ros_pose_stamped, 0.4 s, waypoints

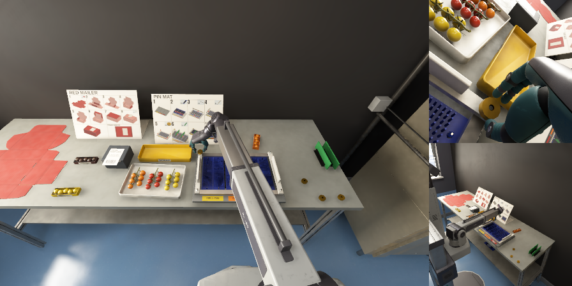R 721 276 67, 0 0 -100, -2 100 0, 33, tips 14 24 122, 24 71 123, 6 72 123, -8 32 79, -17 28 71. Base. Head 1 46. Camera 35 174 832, 70 2 -72, 3 -100 0
pose: {position: {x: 0.7209, y: 0.2755, z: 0.0669}, orientation: {x: 0.011, y: -1.000, z: 0.001, w: 0.001}}
gripper: {position: 0.0326}
thumb: {thumb_x: 0.0143, thumb_y: 0.0238, thumb_z: 0.1220}
index: {index_x: 0.0236, index_y: 0.0712, index_z: 0.1231}
middle: {middle_x: 0.0065, middle_y: 0.0716, middle_z: 0.1229}
ring: {ring_x: -0.0083, ring_y: 0.0316, ring_z: 0.0788}
little: {little_x: -0.0167, little_y: 0.0283, little_z: 0.0708}
base: {forward: 0.0000, left: 0.0000, turn_left: 0.000}
head: {pan: 0.025, tilt: 0.800}

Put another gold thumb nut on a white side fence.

pose: {position: {x: 0.7109, y: 0.2702, z: 0.0676}, orientation: {x: 0.008, y: -1.000, z: 0.000, w: 0.001}}
thumb: {thumb_x: 0.0148, thumb_y: 0.0237, thumb_z: 0.1223}
middle: {middle_x: 0.0065, middle_y: 0.0715, middle_z: 0.1229}
ring: {ring_x: -0.0084, ring_y: 0.0314, ring_z: 0.0780}
little: {little_x: -0.0160, little_y: 0.0285, little_z: 0.0714}
base: {forward: -0.0001, left: 0.0005, turn_left: 0.000}
head: {pan: 0.027, tilt: 0.800}
